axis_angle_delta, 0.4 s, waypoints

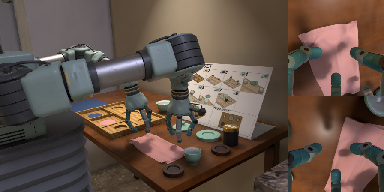R 576 -97 57, 4 10 -99, -96 29 -1, 52, tips 0 -34 147, 29 17 147, -29 17 147. L 512 51 62, 18 -11 -98, 94 32 14, 51, tips 0 34 147, 29 -17 147, -29 -17 147. Base. Camera -22 -787 442, 53 81 -24, 83 -56 -7

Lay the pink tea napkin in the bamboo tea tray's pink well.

right position: 0.6 6.2 -1.0; rotation: -0.35 -0.01 0.94 16.7; index: 0.0 0.0 0.0; middle: 0.0 0.0 0.0
left position: -2.7 -7.0 -0.9; rotation: 0.49 -0.53 -0.69 21.9; gripper: 5.2; thumb: 0.0 0.0 0.0; index: 0.0 0.0 0.0; middle: 0.0 0.0 0.0
base: 0.0 0.0 0.0
